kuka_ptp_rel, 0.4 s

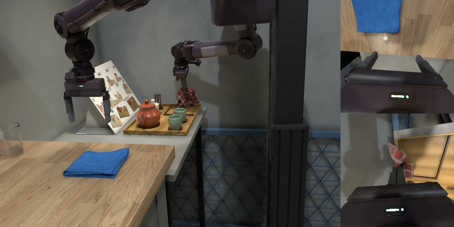R joints -18 7 31 101 7 -81 -29, 299 -525 116, -3 -31 -95, 10 95 -31, 2. L joints 75 42 -93 83 -75 -10 34, 512 228 209, 0 0 -100, 99 -10 0, 110. Torso joints 930. Base. Camera 111 1169 515, 15 -94 -30, -99 -14 -7

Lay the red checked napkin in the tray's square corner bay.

R: PTP_REL {A1 -2.36, A2 1.45, A3 -10.71, A4 -3.64, A5 5.08, A6 4.67, A7 6.28}
R: GRIP(0.5)
L: PTP_REL {A1 0.01, A2 -0.12, A3 -0.01, A4 -0.12, A5 -0.03, A6 0.01, A7 0.01}
